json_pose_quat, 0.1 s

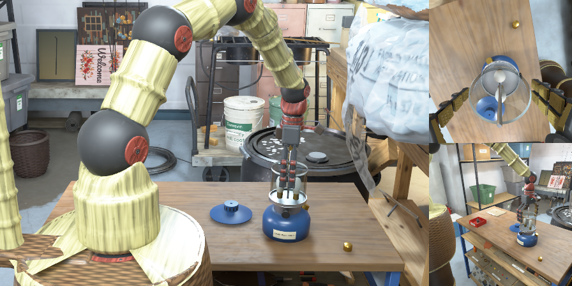R 613 -361 186, 0 0 -100, -99 12 0, 132. Camera -780 -264 810, 93 9 -35, 10 -100 1
{"arm": {"position": [0.613, -0.361, 0.186], "rotation": [0.002, -0.663, 0.749, 0.001], "gripper": 0.132}}

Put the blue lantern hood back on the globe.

{"arm": {"position": [0.615, -0.360, 0.212]}}
